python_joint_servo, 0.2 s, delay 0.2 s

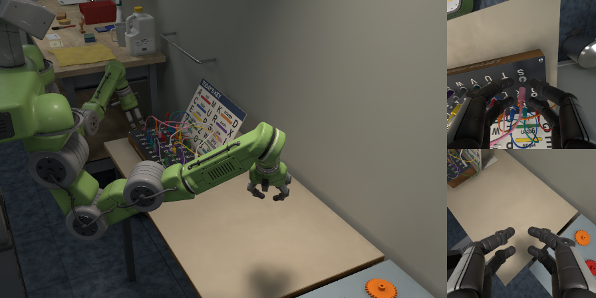R joints 30 20 90 12 91 -145 84, 585 -337 304, 34 40 -85, 76 -65 0, 21, tips 19 -18 147, 18 19 147, -18 18 147, -18 -19 147. L joints 49 27 36 50 64 -132 -99, 504 586 106, 28 -7 -96, 23 97 0, 25, tips 18 21 147, 18 -20 147, -18 -20 146, -18 21 147. Torso joints 671. Base. Camera -28 -1268 1051, 39 78 -49, 89 -45 1
right.servo_j([0.523, 0.341, 1.573, 0.209, 1.597, -2.528, 1.462])
right.gripper.move(0.021)
right.move_thumb(0.019, -0.018, 0.147)
right.move_index(0.018, 0.019, 0.147)
right.move_middle(-0.018, 0.018, 0.147)
right.move_ring(-0.018, -0.019, 0.147)
left.servo_j([0.859, 0.468, 0.627, 0.876, 1.117, -2.300, -1.736])
left.gripper.move(0.025)
left.move_thumb(0.018, 0.021, 0.147)
left.move_index(0.018, -0.020, 0.147)
left.move_middle(-0.018, -0.020, 0.146)
left.move_ring(-0.018, 0.021, 0.147)
torso.move(0.671)
base.move(0.000, 0.000, 0.000)

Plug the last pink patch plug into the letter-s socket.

right.servo_j([0.524, 0.338, 1.577, 0.209, 1.599, -2.530, 1.463])
left.servo_j([0.789, 0.594, 0.569, 0.775, 1.023, -2.361, -1.689])
left.move_thumb(0.018, 0.020, 0.147)
left.move_middle(-0.018, -0.020, 0.147)
